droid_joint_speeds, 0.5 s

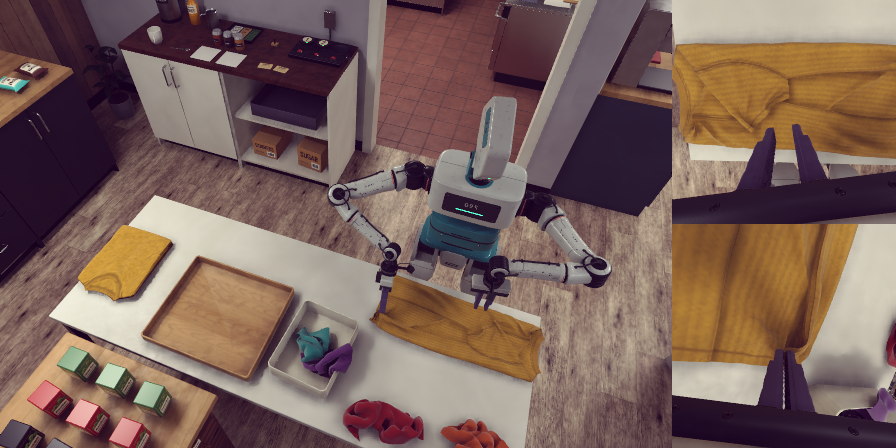R joints 81 57 -113 125 36 -59 -11, 449 -217 44, 48 7 -88, 87 13 48, 4. L joints 95 41 -95 120 92 -87 89, 375 140 172, 0 0 -100, 17 -99 0, 25. Torso joints 403. Base. Camera 1392 -43 1721, -59 -23 -77, -36 93 -1

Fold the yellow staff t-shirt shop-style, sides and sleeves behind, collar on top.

[-0.12, 0.11, -0.01, 0.29, -0.36, -0.22, 0.31, 0.95, 0.00, 0.00, 0.00, 0.00, 0.00, 0.00, 0.00, 0.80, 0.000, 0.000, 0.000, 0.000]
